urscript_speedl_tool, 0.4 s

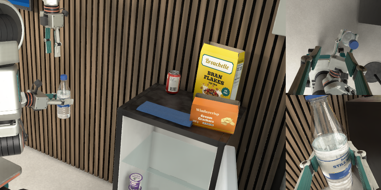R -315 673 1407, 74 22 64, 66 0 -75, 60. L -381 448 1441, 1 100 0, 74 0 -67, 60. Camera 1482, 4 40 91, 100 -9 0

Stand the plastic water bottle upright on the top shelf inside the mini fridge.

speedl(in_tool([-0.090, 0.209, 0.054, 0.07, -0.02, -0.02]), a=5) # right
rq_move(164) # right
speedl(in_tool([-0.009, -0.029, -0.030, 0.00, 0.00, 0.00]), a=5) # left
rq_move(149) # left
